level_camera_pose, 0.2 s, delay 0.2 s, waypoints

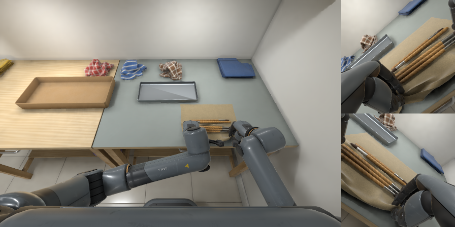R 291 613 304, 0 100 1, 0 -1 100, 1, tips 18 40 122, 24 58 125, 6 56 124, -13 41 64. L 98 613 305, 0 100 0, 0 0 -100, 0, tips 17 -40 122, 24 -58 125, 6 -55 124, -13 -41 64. Base. Head 0 54. Camera 629, 0 81 58, 100 0 0
R573653326500600501500499600001t500500500i500500500m500500500r500500500 L525653326500600500500500400000t500500500i500500500m500500500r500500500 B500500500 E500500

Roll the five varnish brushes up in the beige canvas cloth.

R573654325500600501500499600014t499492502i500504500m500505501r500499502 L525654326500600500500500400014t499509501i500495500m500493501r500501502
